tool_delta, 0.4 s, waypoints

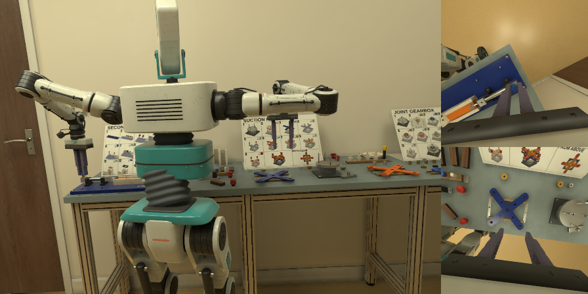R 266 266 1397, 0 100 0, 100 0 -1, 60. L -676 356 1458, 0 100 0, -93 0 36, 18. Base. Camera 434, -1 18 98, 100 5 0

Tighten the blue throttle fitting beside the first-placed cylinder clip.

L500500500500500527495 B500500500
